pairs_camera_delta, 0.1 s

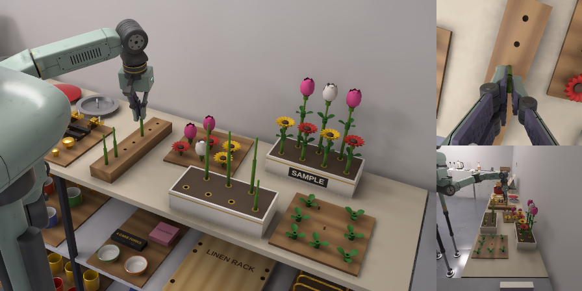R -225 -94 1362, -2 75 66, 99 12 -11, 4. Base. Camera 799, 4 -83 -55

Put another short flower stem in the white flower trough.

position x=+1 y=-22 z=-16 grip=-4
